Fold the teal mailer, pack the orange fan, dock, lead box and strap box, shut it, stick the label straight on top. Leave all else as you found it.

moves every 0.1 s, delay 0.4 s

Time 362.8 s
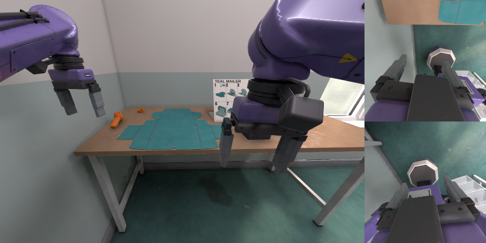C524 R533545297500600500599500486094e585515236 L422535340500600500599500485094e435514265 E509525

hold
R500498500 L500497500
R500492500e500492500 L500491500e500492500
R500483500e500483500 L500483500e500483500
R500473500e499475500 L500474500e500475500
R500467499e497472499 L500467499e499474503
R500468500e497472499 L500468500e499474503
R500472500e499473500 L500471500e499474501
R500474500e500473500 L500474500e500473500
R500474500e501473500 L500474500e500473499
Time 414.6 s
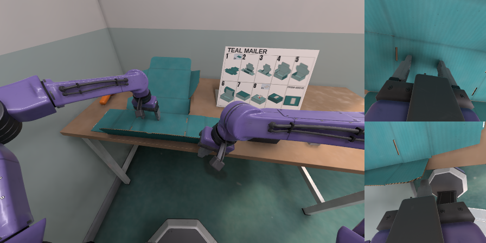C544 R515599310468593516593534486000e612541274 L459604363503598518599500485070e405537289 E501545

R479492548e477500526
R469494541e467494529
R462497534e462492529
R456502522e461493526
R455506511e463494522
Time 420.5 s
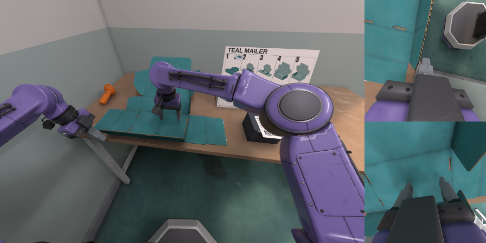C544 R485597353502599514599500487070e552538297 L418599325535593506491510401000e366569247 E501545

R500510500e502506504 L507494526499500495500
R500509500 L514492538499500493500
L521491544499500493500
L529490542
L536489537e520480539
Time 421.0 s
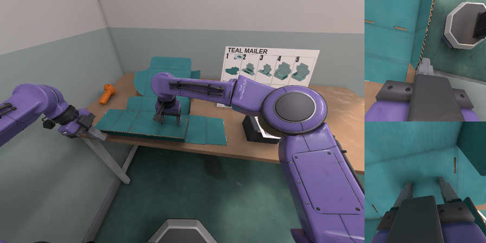C544 R485604353502599514599500487070e552540298 L418599326536593506491510401000e366568248 E501545

L544493526e519484533
L548497516
L548503502
L543507492
L534510483
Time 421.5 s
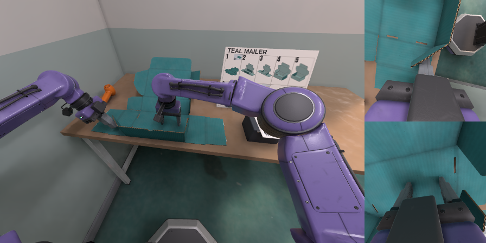C544 R485604354502599514599500487070e553541299 L427595342542590504491509401000e372558263 E501545

L524511479500500499500
L518510477
L514509479
L510507485
L504503495
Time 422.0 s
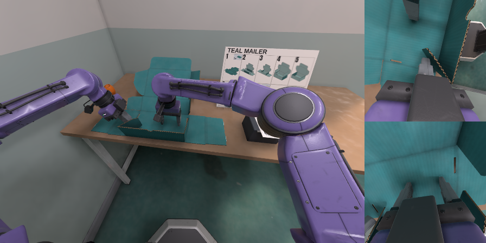C544 R485604354502599514599500487070e553541299 L445596343542590505491510401000e377554270 E501545

L495496509
L487491520
L478486527500500501500
L472485527500500502500
L466488520501500504500
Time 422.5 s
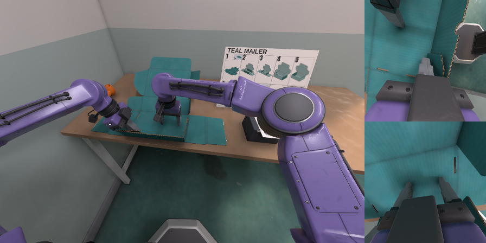C544 R485604354502599514599500487070e553541299 L451599335543590505491510401000e375555267 E501545

L461493515501500505500
L458498517502499505500e496506496
L458502526504498502500
L463505541506496498500
L467506554508495494500
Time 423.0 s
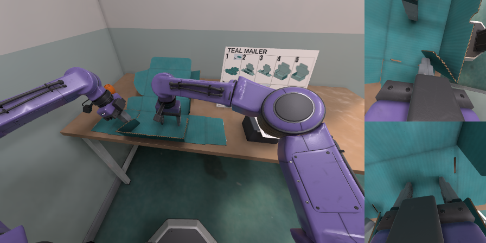C544 R485604354502599514599500487070e553541299 L442594344541591505491510401000e377553270 E501545

L470506563509495492500
L471505566510495491500
L472504567510495491500
L474505567510494491500
L487511564509495493500
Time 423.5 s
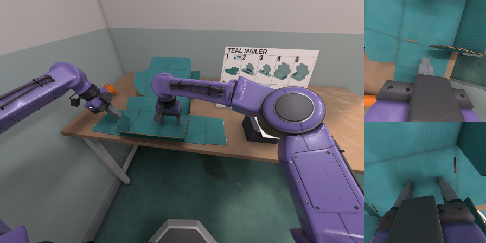C544 R485604354502599514599500487070e553541299 L426594356541591512494516401000e377555271 E501545

L502516558508496494500
L518517539
L525513517503498498500
L524501493e486499488
L520489475
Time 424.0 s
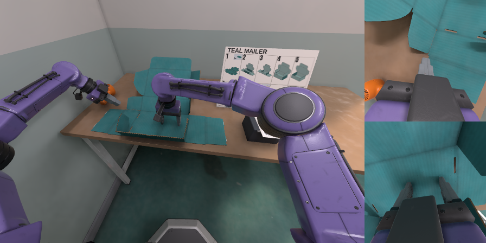C544 R485604354502599514599500487070e553541299 L415596383551582526504528404000e387558285 E501545

L520480465
L529480461500501501500
L537483463500501503500
L539485468500501505500
L542491472
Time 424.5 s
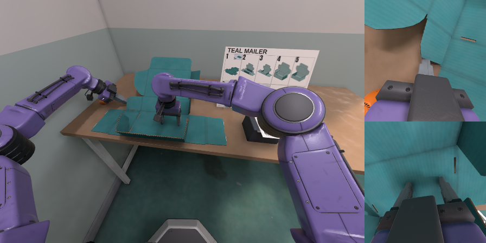C544 R485604353502599514599500487070e553541299 L421599389552579532508533406000e390560288 E501545

L546497478
L547505487499500501500
L546511496e510497511
L538516505499500501500
L529519511500501502500
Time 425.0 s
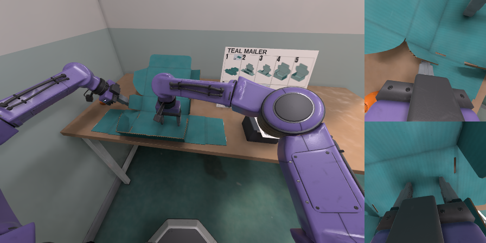C544 R485604354502599514599500487070e553541299 L435591374549581532506534406000e382555278 E501545

L522520514
L518519514500501503500
L512514510500500502500
hold
hold
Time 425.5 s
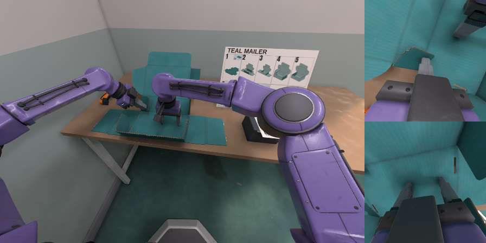C544 R485604354502599514599500487070e553541299 L452595372547582532505533406000e385553282 E501545

hold
hold
hold
L500502502
L500502503
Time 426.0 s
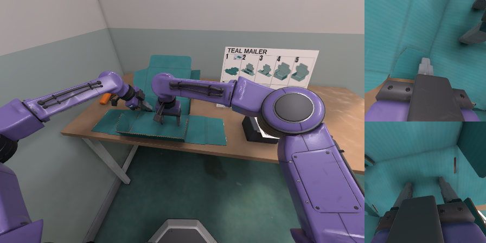C544 R485604354502599514599500487070e553541299 L457600375545583532504534406000e390553286 E501545

hold
hold
hold
hold
L492492496
L483483492500500501500
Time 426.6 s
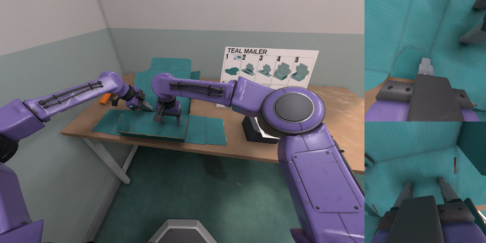C544 R485604354502599514599500487070e553541299 L457600376545583532504534406000e390553286 E501545

L473476490500500502500
L468476492500500504500
L464482497500500505500
L461489503500500506500
L461494509498501509500
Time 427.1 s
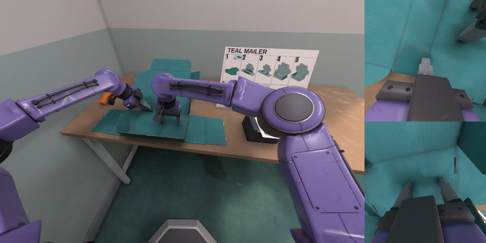C544 R485604354502599514599500487070e552541299 L454597374545584532504534406000e388552284 E501545

L465495513494502511500
L475490516490503514500e528489523
L485486516486504516540
L495484514485504517540
L503485510485504518540
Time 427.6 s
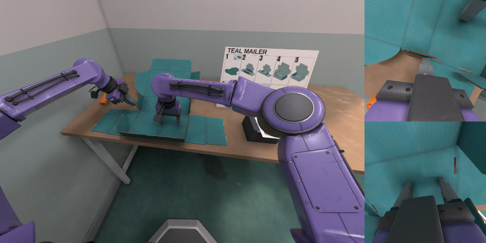C544 R485604354502599514599500487070e553541299 L438590374538587532500534406000e385550279 E501545

L510489506487503517540
L514493502490502516540
L512497501494501511523
hold
hold
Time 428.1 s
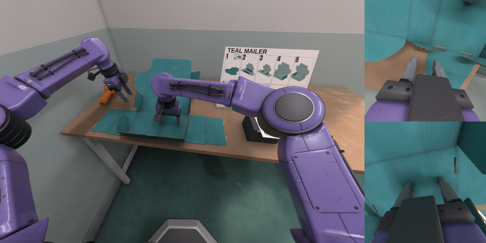C544 R485604354502599514599500487070e553541299 L433584379518598512490514402056e401545291 E501545

hold
L507500491496500504500
L512499479492500507500
L511498466489501507500
L503498460488500505500
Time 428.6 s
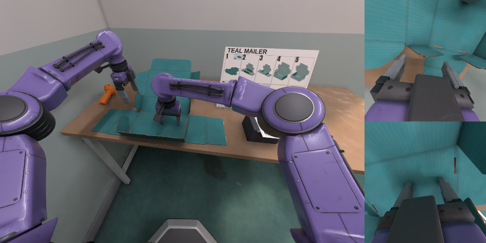C544 R485604354502599514599500487070e553541299 L437582379506600505487506401094e413543296 E501545

L496500459488500502500
L494504462488500502500e482494487
L494508467488500501500
L495510473488500502500
L496510482493500501500
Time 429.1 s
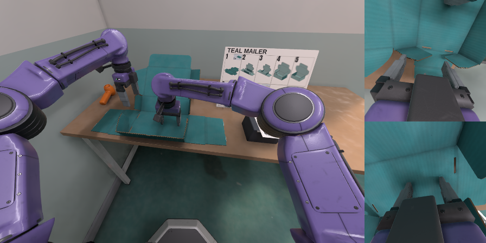C544 R485604354502599514599500487070e552541299 L440581368499600494487494401094e413539294 E501545

L498510492500500500500
L499508504508500499500
R500506500 L501507512513500498500
R500493500 L501506517515500498500
R500475500 L502507517515500498497
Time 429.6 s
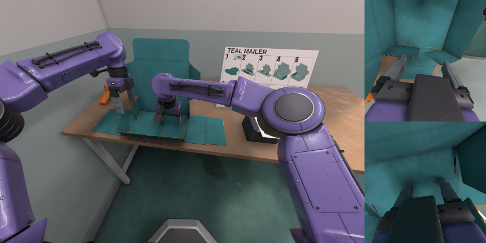C544 R485604354502599515599500487070e552541299 L438582356497598483487483402094e407536289 E501545

R500454501 L501507513510500498500
R502439501e495482489
R514441498499500500500e506481489
R530451495498499500500e522481490
R548468492497499499500e541482490
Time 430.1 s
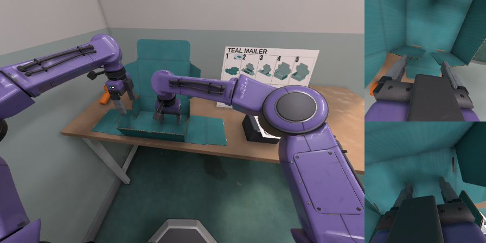C544 R485600353502599514599500487070e552540298 L439582360500600502487502401090e400537285 E501545

R560483490497498499460e554486490
R566495489496498499460e560491489
R569501488496498499460e562496486
R569508487496499499465e560502485
R568514486496499499500e559507483
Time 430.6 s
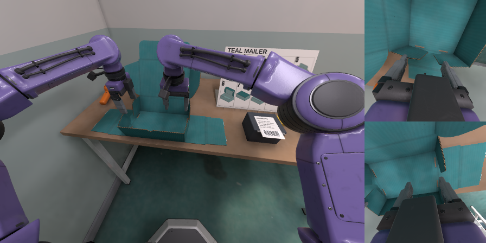C544 R495579351502599513599500488070e558532293 L439583361501600505487505401090e399538285 E501545

R566522486496499499500e556512483
R564526486496498499500e554515482
R563530486496498498500e551519481
R560530486e547521480
R553527488497499499500
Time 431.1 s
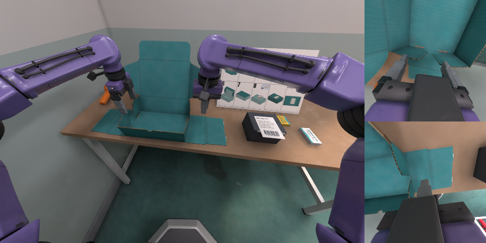C544 R523580346502600509600499491000e583530288 L439583361501600505487506401090e399538285 E501545

R542521491497499499500
R526513494
R512507497
hold
hold
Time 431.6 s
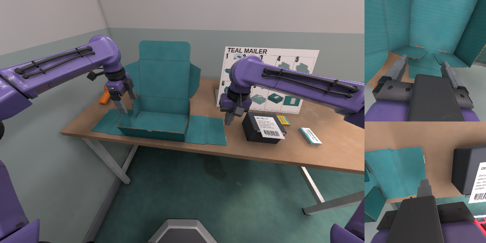C544 R548591340503600505600497493000e604538280 L439583361501600505487506401090e398538284 E501545

R500501501
hold
R500501501
hold
R499502502
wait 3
R499515502499500502500
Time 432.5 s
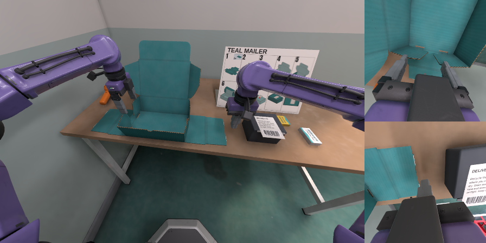C544 R553593339504600503600496493000e609540277 L439583361501600505487506401090e399538284 E501545

R497528502497500503500
R497536502496500503500e503517509
R495531502496500502500
R492519502497500502500
R490509503500500501500
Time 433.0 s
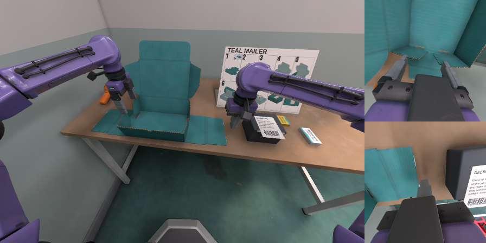C544 R553596340503600503600497494000e609540277 L439583361501600505487506401090e399538285 E501545

R491501502507500500500
R494500502515500499500
R497499502521500498500
R498498502523500499500e519507482
R498497502522500504500
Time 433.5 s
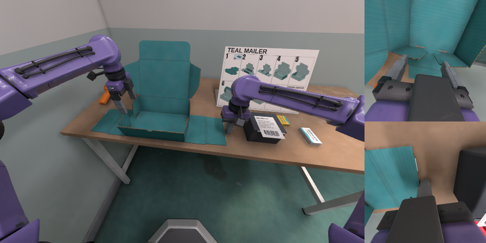C544 R550605340500600499600500493000e608545281 L439582361501600505487506401090e399538285 E501545

R497496502519501509500
R495492501514502516500
R494487501508504520500 L499506501
R492480501503505523500
R491473503501505523500
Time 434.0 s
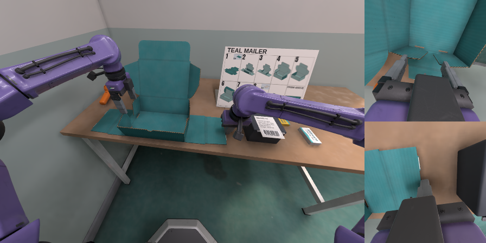C544 R549604341500596528600502493000e614546275 L439582361501600505486505401090e399538285 E501545

R486463507499503520500
R480454512498500516500
R472450513496498512500e486483515
R465451512496498509500e480479521
R458456509496498507500
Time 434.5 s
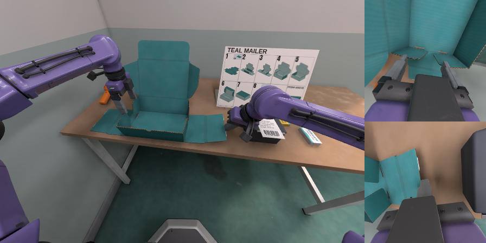C544 R546597341475589538594531489000e623553265 L439582361501600505487505401090e398537285 E501545

R453461509497498505500
R447469509498499504500
R444477509500499503500e465478525
R445494508500500504500e469487524
R449510507501500505540e474495522
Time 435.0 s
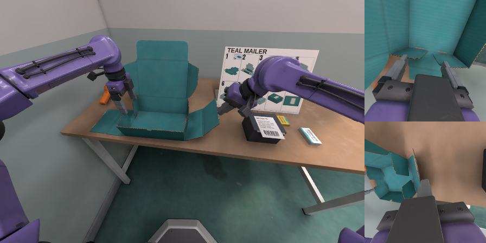C544 R534577345460586533588545488000e617547270 L439583361501600505487505401090e399538285 E501545

R459525506501500504540e482502519
R470532505501500503540
R483526504500500502526
R492515502500500501500
hold
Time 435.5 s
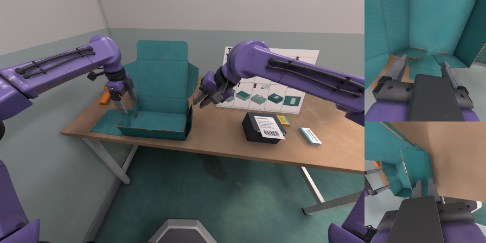C544 R512571348456584532586550489033e604538280 L439583361501600505487505401090e399538285 E501545

hold
hold
L496508500500499500500
L493511499501498500500
L493513498502498500500
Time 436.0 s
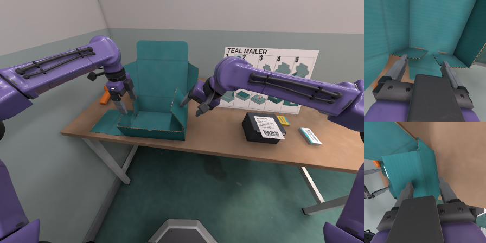C544 R506579349453582533584552489066e601540284 L439583361501600505486505401090e399538285 E501545

R498504501 L495515497502498500486e488509496
R491508505500499497500 L497517497502499500500e488510496
R483512508499498494500 L497517498503500500478e488509496
R479514509498498487500 L498516499502500500500
R479512507498499481500 L498513500502500499491
R481510504498500477500
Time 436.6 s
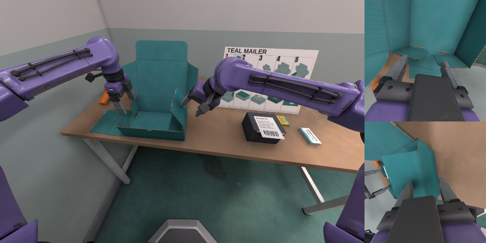C544 R506579349453582533584553489066e601540284 L437583360501600507489507401081e396538283 E501545

R485508501498500477500
R490506500498500483500e464489506
hold
hold
hold
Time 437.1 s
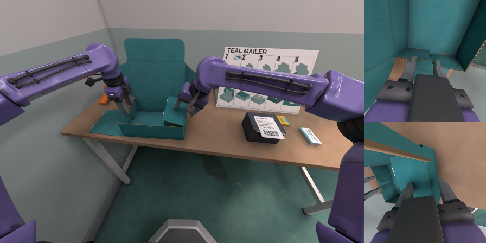C544 R499583351468590530593536490066e587535290 L437586359501599512489512401046e393540282 E501545

hold
R497505502500499492500
R495509503500498485500
R494515501501498481500
R496519499501499482500
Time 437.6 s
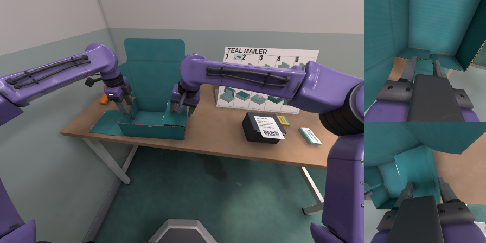C544 R497584350481594529597523489066e578532291 L437586359502599512489512401045e393540281 E501545

R499519496502500488500
R502518495502500494500e495500501
R503516494e504502501
R505515495501500499494e508503501
R506515496
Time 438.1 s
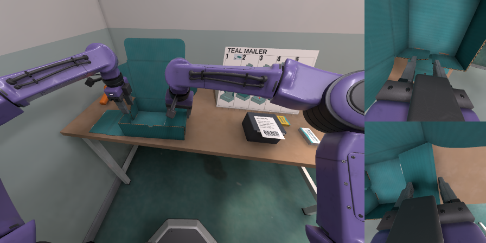C544 R495589350499596529600503491066e569530292 L437586359502599512489512401045e393540282 E501545

R506515496501499499486
R506516497501499498500
R506516499501500498491
R505515500500500497500
R504513501500500498494
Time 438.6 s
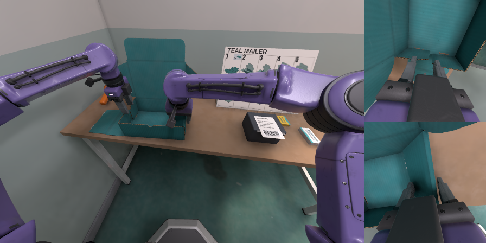C544 R497595348503595532600500491052e568530292 L437586359502599512489512401045e393540281 E501545

R506508500499500496500
R509503500499500494496
R511500500499500491500
R513499500499500489490
R512501501499500490490
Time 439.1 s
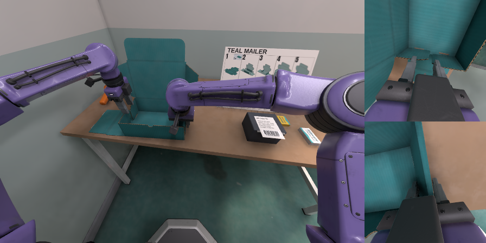C544 R499600347505594533600498491038e569531292 L437586359502599512489512401045e393540282 E501545

R509506501499500491490e491501502
R506511501499500493490
R504513501499500495490
R503517501499501496490
R503520501499501496500
